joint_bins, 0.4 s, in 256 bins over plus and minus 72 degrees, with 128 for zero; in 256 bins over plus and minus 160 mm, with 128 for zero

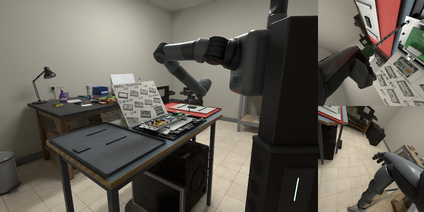R joints 81 120 -105 114 108 -29 -12, 470 -514 183, 0 0 -100, 98 21 0, 96, tips 17 -26 116, 31 121 114, 6 122 115, -20 122 111. L joints 76 70 -113 121 2 -91 39, 567 318 184, 32 93 -19, -91 36 21, 0, tips 23 -35 94, 25 -44 67, 6 -39 65, -13 -38 59. Torso joints 729. Base. Camera -684 453 370, 98 2 -22, 1 -100 -1

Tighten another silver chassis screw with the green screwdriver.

128 128 128 128 128 129 128 255 128 128 128 128 128 128 128 128 128 128 128 128 125 116 138 121 152 103 135 0 128 128 128 128 128 128 128 128 128 128 128 128 130 128 128 128
